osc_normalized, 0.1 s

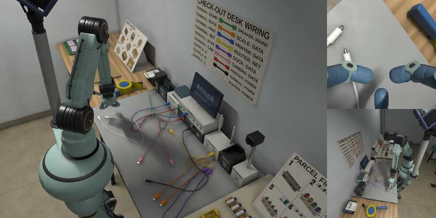R 233 373 92, 12 51 -85, 93 23 27, 24, tips 0 -20 132, 17 10 133, -17 10 133. Base. Camera -78 -919 1112, 36 68 -63, 88 -47 0

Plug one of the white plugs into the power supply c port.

[-0.101, -0.037, -0.027, -0.011, 0.003, 0.097, 0.66, 0.000, 0.000, 0.000, 0.000, 0.000, 0.000, 0.000, 0.000, 0.000, 0.000, 0.000, 0.000]
